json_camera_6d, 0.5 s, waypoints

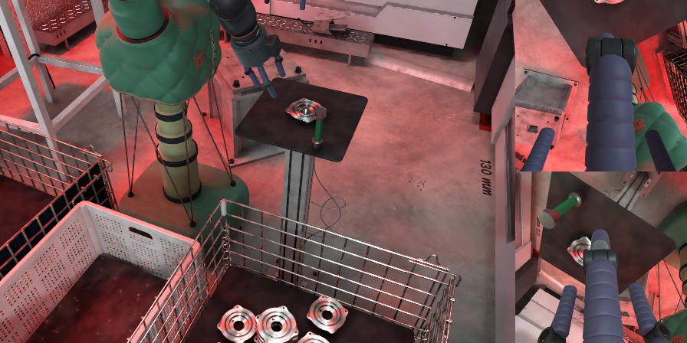R 30 -211 1106, 36 54 76, -73 67 -14, 61. L 83 -458 1261, 0 73 68, -39 63 -68, 102. Camera 1696, 0 -74 -68
{"right": {"position": [0.030, -0.211, 1.106], "rotation": [0.581, 0.508, -0.636, -0.732, 0.668, -0.135], "gripper": 0.061}, "left": {"position": [0.083, -0.458, 1.261], "rotation": [0.922, 0.266, -0.282, -0.387, 0.625, -0.678], "gripper": 0.102}}

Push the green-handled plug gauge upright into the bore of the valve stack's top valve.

{"right": {"position": [0.127, -0.194, 1.153], "rotation": [0.329, 0.631, -0.702, -0.759, 0.619, 0.201], "gripper": 0.061}, "left": {"position": [0.082, -0.468, 1.253], "rotation": [0.922, 0.265, -0.281, -0.387, 0.624, -0.679], "gripper": 0.102}}
